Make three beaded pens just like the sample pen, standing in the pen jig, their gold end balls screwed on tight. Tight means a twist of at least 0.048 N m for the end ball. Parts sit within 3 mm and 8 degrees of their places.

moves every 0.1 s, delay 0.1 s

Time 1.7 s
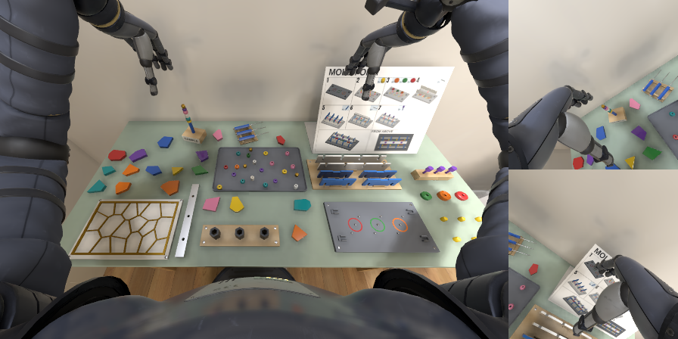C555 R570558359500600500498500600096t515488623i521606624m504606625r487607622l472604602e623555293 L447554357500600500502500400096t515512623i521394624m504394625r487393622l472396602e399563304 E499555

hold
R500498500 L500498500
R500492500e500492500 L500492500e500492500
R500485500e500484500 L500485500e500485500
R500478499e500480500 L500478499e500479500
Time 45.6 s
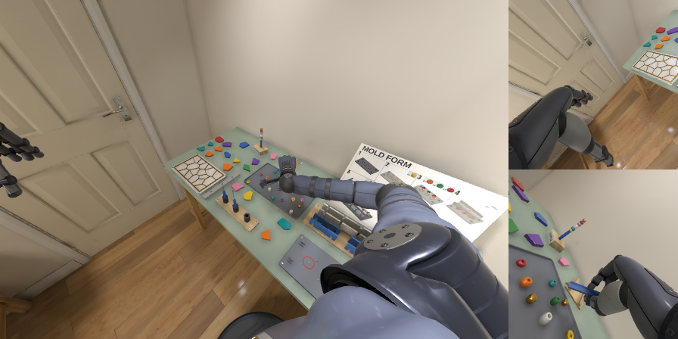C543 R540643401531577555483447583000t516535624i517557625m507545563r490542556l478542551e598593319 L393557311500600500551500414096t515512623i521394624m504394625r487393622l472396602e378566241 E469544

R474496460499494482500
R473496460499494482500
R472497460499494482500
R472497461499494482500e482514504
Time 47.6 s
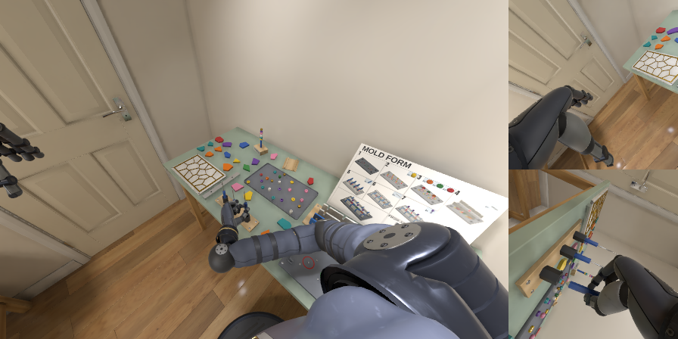C543 R495639344565531569427500569000t516535624i516557625m507545563r490542556l478542551e559623309 L393557311500600500551500414096t515512623i521394624m504394625r487393622l472396602e378566241 E469544

R502509501502500503500e505505491
R501511501e504507488
R500510500501500501500e502506489
R500509500e502506490
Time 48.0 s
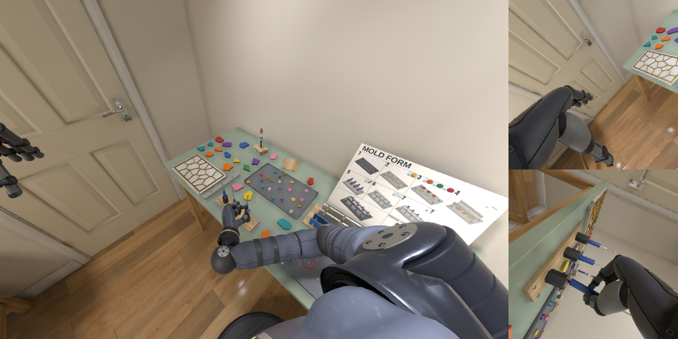C543 R495643345565531570428496569000t517536624i516557626m507545563r490543556l478542551e560625306 L393557311500600500551500414096t515512623i521394624m504394625r487393622l472396602e378566241 E469544

R500510500e502506490
R500511500e501505490
R500512500e501505490
R500513500
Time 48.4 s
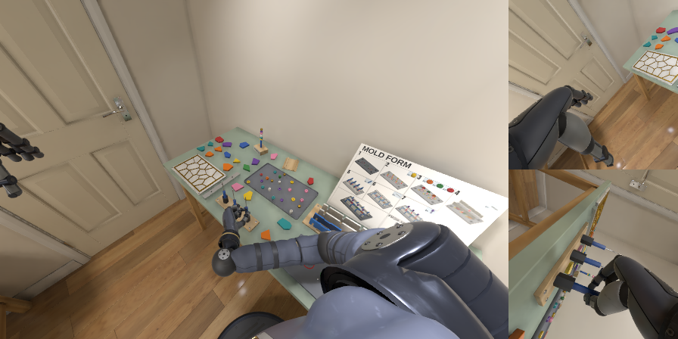C543 R495648345565531570428496569000t516536624i516557626m507545563r490543556l478542551e561627301 L393557311500600500551500414096t515512623i521394624m504394625r487393622l472396602e378566241 E469544

R500512500
R500507500
hold
Rt501512496i502487495
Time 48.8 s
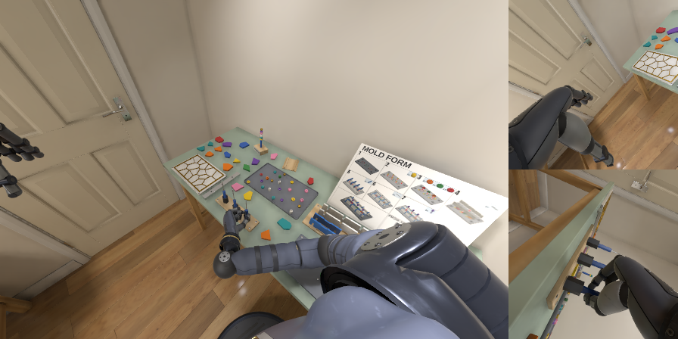C543 R495651345565531570428496569000t516536624i516557626m507545563r490543556l478542551e561628300 L393557311500600500551500414096t515512623i521394624m504394625r487393622l472396602e378566241 E469544

hold
hold
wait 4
Rt501506498i501494498
Rt500499500i500499500
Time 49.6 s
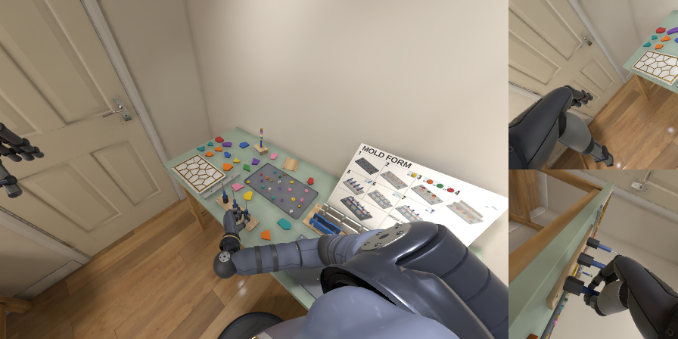C543 R495651345565531570428496569001t516535624i516557626m507545563r490543556l478542551e561628300 L393557311500600500551500414096t515512623i521394624m504394625r487393622l472396602e378566241 E469544

Rt500499500i500501500
R499499499t500498500i500503500
R493499493t500497500i499504500
R487499486499500501500t500494500i499508500m500500502r500499502l500499501e487507487
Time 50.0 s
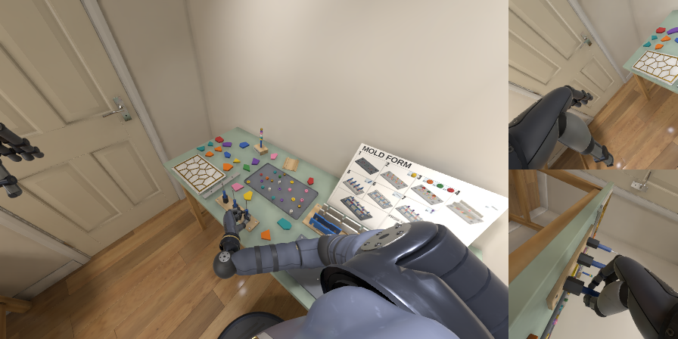C543 R494650344565531570428496569005t516532624i516560626m507545563r490543556l478542551e559628299 L393557311500600500551500414096t515512623i521394624m504394625r487393622l472396602e378566241 E469544

R482495488496501505500m500499505r500500504l500500503e485509482
R480489493492502509500m500499504r500499504l500499504e483507487
R480485499490503512500t499499500i500501499m500499507r500497504
R481483503489503513500r500498504l501498504
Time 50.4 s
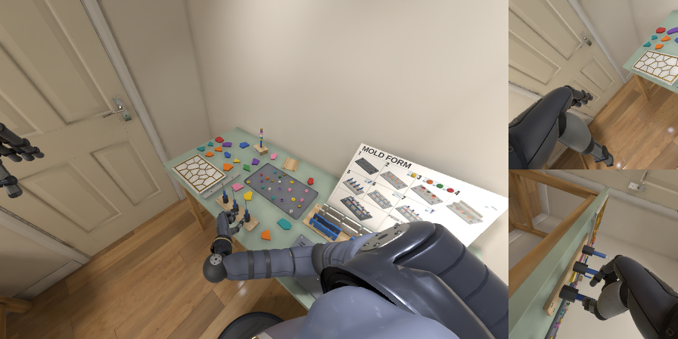C543 R487648340563542565429495571013t516528624i515567626m507544568r490542560l478541555e552631295 L394557311500600500551500414096t515512623i521394624m504394625r487393622l472396602e378566242 E469544

R482481506489503514500m499500505r500498503
R483479507489503514500r500500502l501499503
R485478509489503513500r500500502e484495510
R487478510489503513500m500501501e486494513
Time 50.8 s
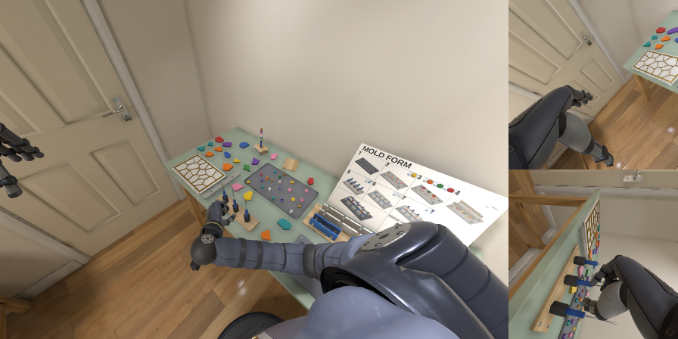C543 R478639343553567552435493575013t515527624i515567625m506543573r490540564l479539559e545631296 L393557311500600500551500414096t515512623i521394624m504394625r487393622l472396602e378566241 E469544

R491477513489503513500r500500502l500500501
R494477514489503514500
R497477515489503514500
R500477516489503513500
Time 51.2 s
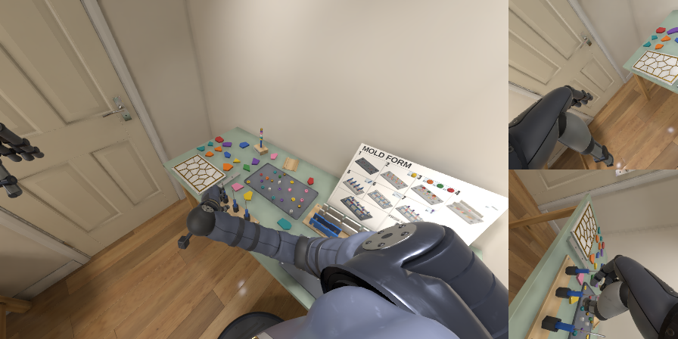C543 R475632347542582539439493579013t515527624i515567625m506544574r490540566l479539560e540629299 L393557311500600500551500414096t515512623i521394624m504394625r487393622l472396602e378566241 E469544

R503477518489503513500
R506479519489503513500
R509481519489503513500e502492514
R511481518489503514500e508490520
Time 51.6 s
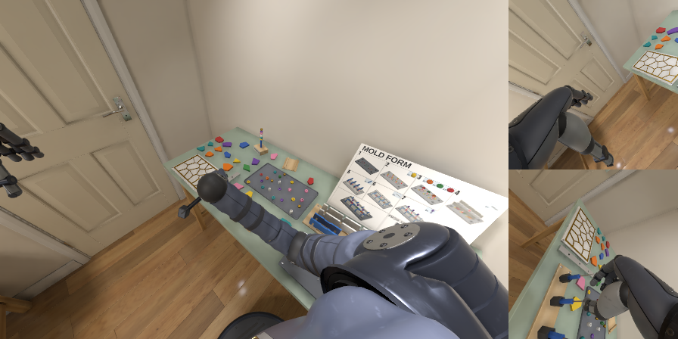C543 R476623354526594523444495583013t515527624i515567625m506544574r490540566l479539560e537626304 L394557311500600500551500414096t515512623i521394624m504394625r487393622l472396602e378566241 E469544

R514482519489503514500e512490521
R515484518489503513500e513490519
R515485517490503512500e513490516
R513488514491502510500e509493510
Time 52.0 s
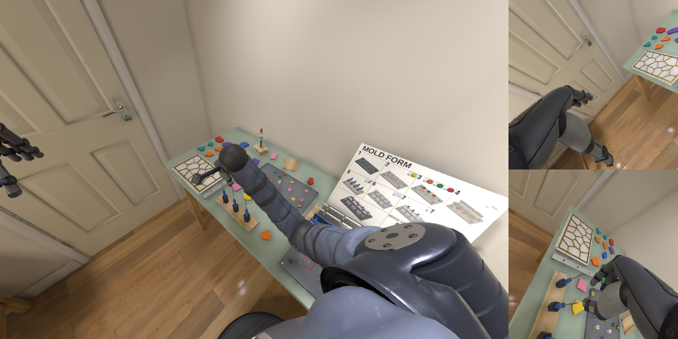C543 R481616361507600506448498585013t515527624i515567625m506544574r490540566l479539560e543622312 L393556311500600500551500414096t515512623i521394624m504394625r487393622l472396602e378566241 E469544

R508493509495501506500e504497504
Re501500501
hold
R500500499500500500500
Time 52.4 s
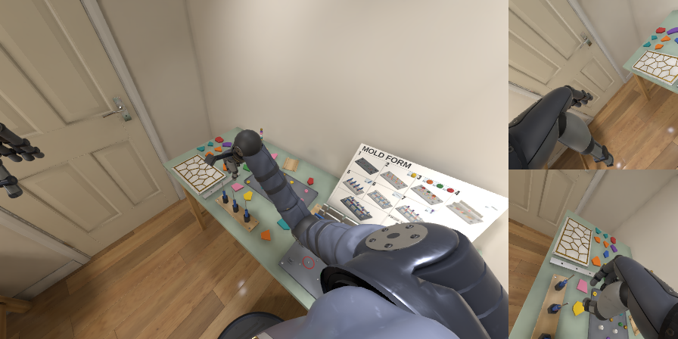C543 R483613364500600500449500586013t515527624i515567625m506544574r490540566l479539560e544621313 L393557311500600500551500414096t515512623i521394624m504394625r487393622l472396602e378566241 E469544

hold
hold
R500500500 B500500505
B500500511
B500500511
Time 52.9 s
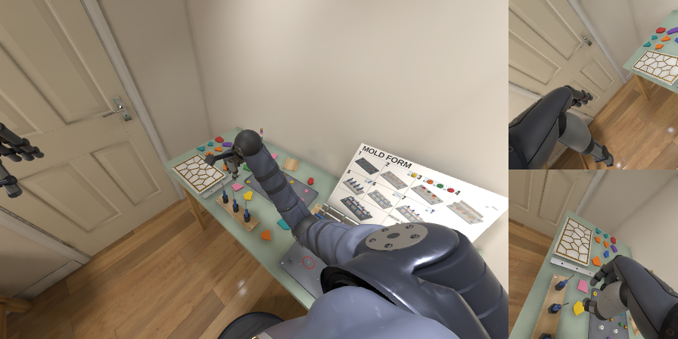C543 R483613364499600500449500586013t515527624i515567625m506544574r490540566l479539560e543621313 L393557311500600500551500414096t515512623i521394624m504394625r487393622l472396602e378566240 E469544

hold
hold
hold
hold
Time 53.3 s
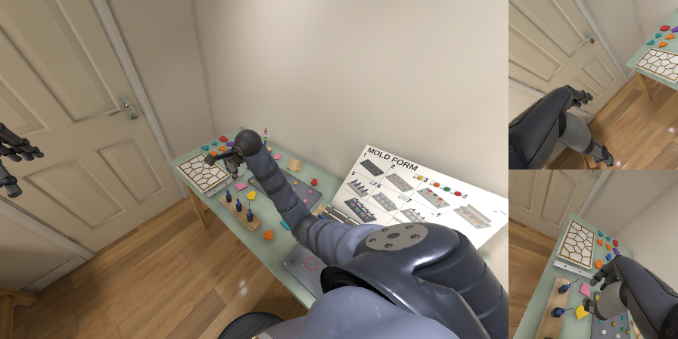C543 R483613364500600500449500586013t515527624i515567625m506544574r490540566l479539560e544621313 L394557311500600500551500414096t515512623i521394624m504394625r487393622l472396602e378566241 E469544

Rt500496501i499505502
Rt500484503i499518503
Rt500471501i500527501
Rt501467498i501530497
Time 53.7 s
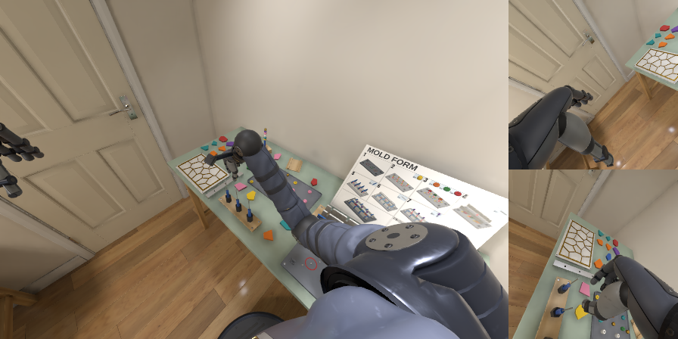C543 R483613364500600500449500586039t515511627i514585628m506544574r490540566l479539560e544621313 L394557311500600500551500414096t515512623i521394624m504394625r487393622l472396602e378566241 E469544

Rt501476496i501520496
Rt500488497
hold
hold
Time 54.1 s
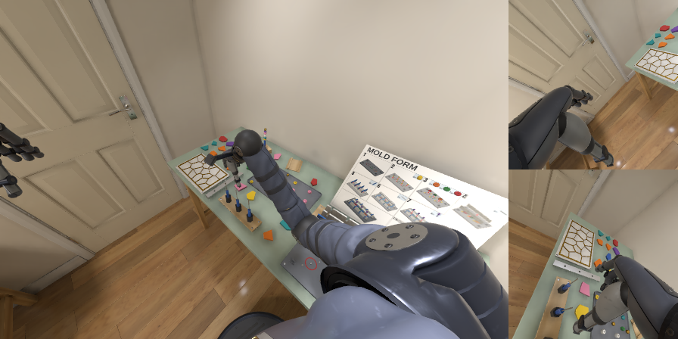C543 R483613364500600500449500586071t515488623i515604624m506544574r490540566l479539560e544621313 L393557311500600500551500414096t515512623i521394624m504394625r487393622l472396602e378566241 E469544

hold
Re510496507
Re524488517
Re533481523
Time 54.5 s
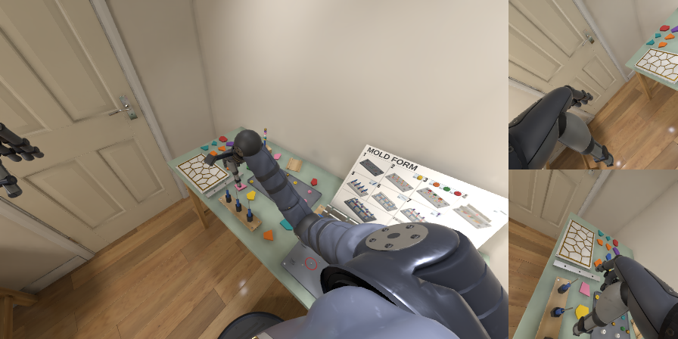C543 R483613364500600500449500586072t515488623i515604624m506544574r490540566l479539560e548619316 L394557311500600500551500414096t515512623i521394624m504394625r487393622l472396602e378566241 E469544

Re534476524
Re532473523
Re530471522
Re527469521
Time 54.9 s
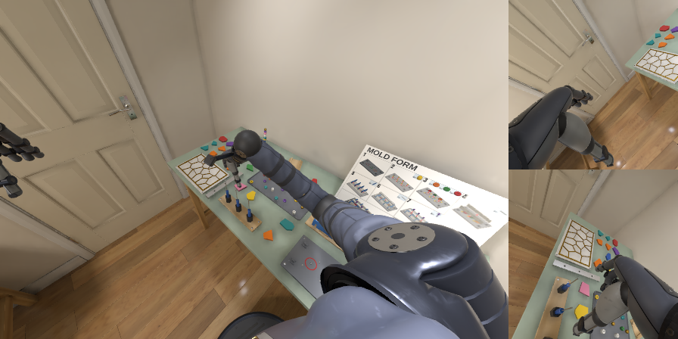C543 R483613364500600500449500586072t515488623i515604624m506544574r490540566l479539560e562608326 L393557311500600500551500414096t515512623i521394624m504394625r487393622l472396602e378566241 E469544

Re524467519
Re522465518
Re519465516
Re516465514
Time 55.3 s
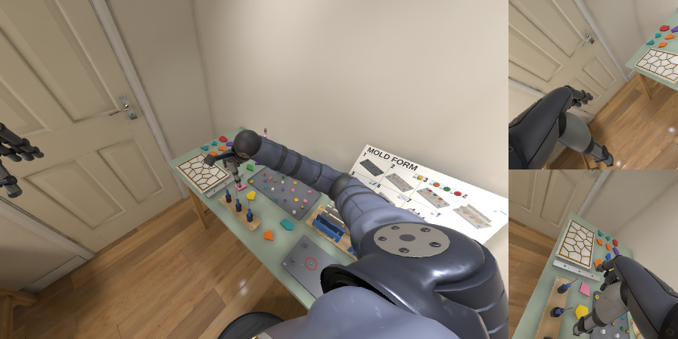C543 R483613364500600500449500586072t515488623i515604624m506544574r490540566l479539560e571593334 L393556311500600500551500414096t515512623i521394624m504394625r487393622l472396602e378566241 E469544

Re513465512
Re510464511
Re509466509
Re505467508
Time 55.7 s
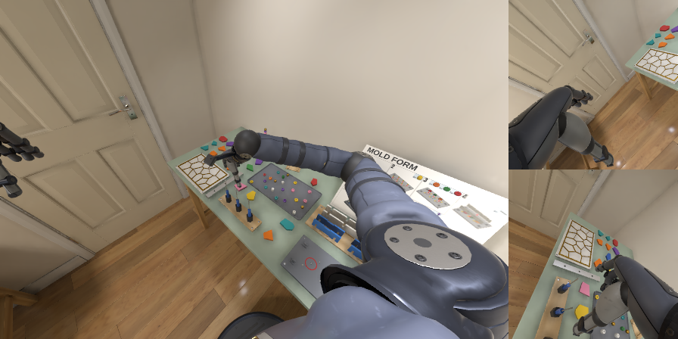C543 R483613364500600500449500586072t515488623i515604624m506544574r490540566l479539560e576578339 L394557311500600500551500414096t515512623i521394624m504394625r487393622l472396602e378566241 E469544

Re504467507
Re504469505
Re502470504
Re499468504
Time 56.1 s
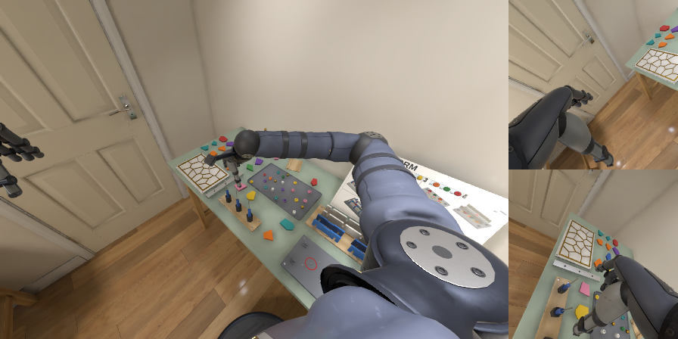C543 R483614364500600500449500586072t515488623i515604624m506544574r490540566l479539560e577565341 L393557311500600500551500414096t515512623i521394624m504394625r487393622l472396602e378566241 E469543

Re499469503
Re497469502 Le500499500
Re498474501
hold
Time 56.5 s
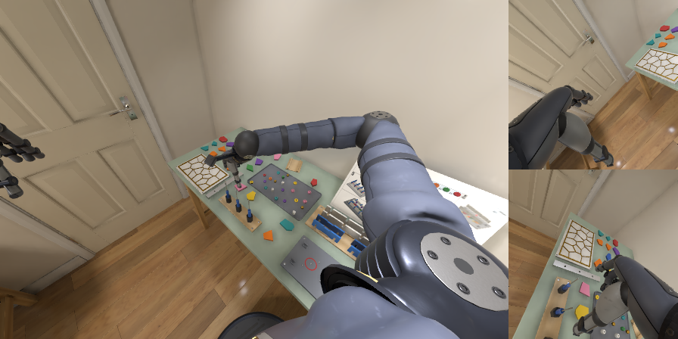C543 R483613364499600500449500586072t515488623i515604624m506544574r490540566l479539560e576552342 L393557311500600500551500414096t515512623i521394624m504394625r487393622l472396602e378566241 E469544

hold
hold
hold
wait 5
R502501501t500502501i500499500
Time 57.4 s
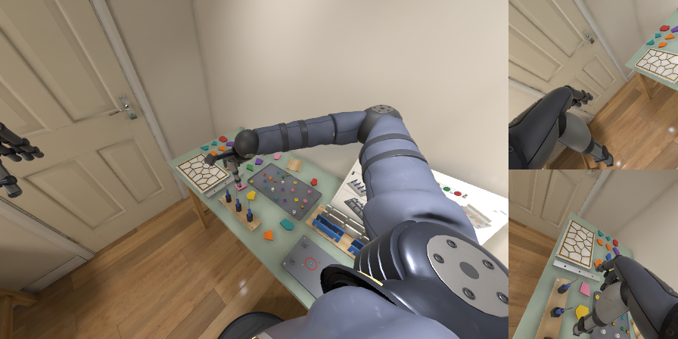C543 R483613364499600500449500586072t515488623i515604624m506544574r490540566l479539560e576551342 L393557311500600500551500414096t515512623i521394624m504394625r487393622l472396602e378566241 E469544

R511506505499499500500t500514501i500491501
R523512511499498500500t500516500i500488501
R534518516498496501500t500513498i500489499
R541522520498495501500t500509493i500490491
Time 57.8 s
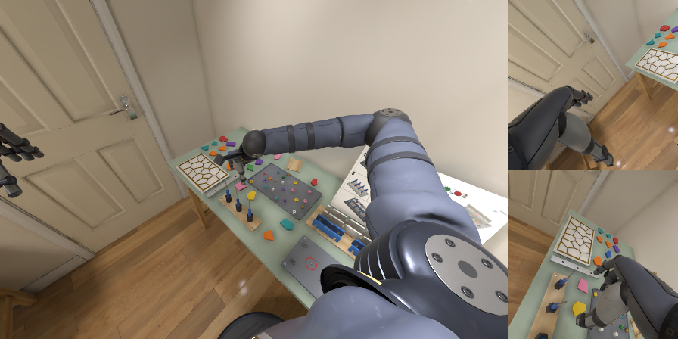C543 R494619369499600498446501584047t515505623i515589625m506544574r490540566l479539560e585554339 L394557311500600500551500414096t515512623i521394624m504394625r487393622l472396602e378566241 E469544

R544524522498495501500t500511485i500488483e534506482
R544525521498495501500t501509485i501490484e530503482
R544524521498495501500t501510490i501490491e526503483
R544524521498496501500t501511496i501490498
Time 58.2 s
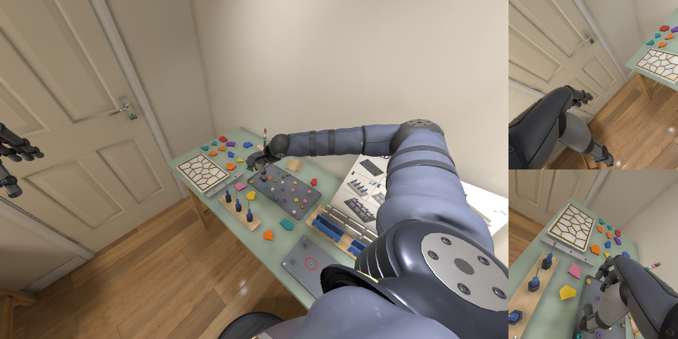C543 R513630378498600494439503579026t516518607i516574608m506544574r490540566l479539560e598556331 L393557311500600500551500414096t515512623i521394624m504394625r487393622l472396602e378566241 E469544

R544524522497496501500t501507499i501495500
R544524522498495500500t500502499i500495500
R544525521499495500500
R544525520501496500500t500499500i500498500
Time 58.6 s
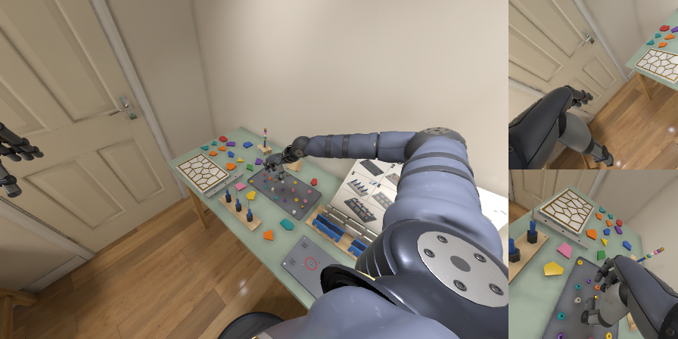C543 R529639386498600491435505576019t517523606i517568608m506544574r490540566l479539560e604558326 L393556311500600500551500414096t515512623i521394624m504394625r487393622l472396602e378566241 E469544

R543525521503496500500t501503500
R543525520504496499500t500501500i500498499r500501499
R542526519504497499500t500503499i501496498m500500498r500501498l500500498
R539526518504497499500t500501500i500499500m500499500r499500500l501500500
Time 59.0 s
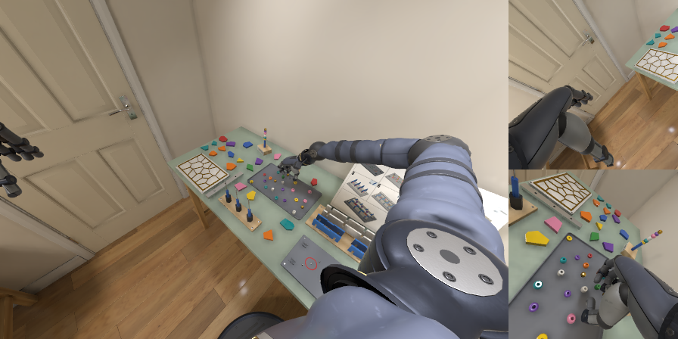C543 R548650395499600496431502572016t517525606i517566607m506544573r490540565l479539559e605561324 L393556311500600500551500414096t515512623i521394624m504394625r487393622l472396602e378566241 E469544

R530523514504497499500t500503500i500498500m500500499r500500499l500500499
R520518509503498499500t500500501i499502501m500500501r500500501l500500501
R510510505502499499500m500500501
hold
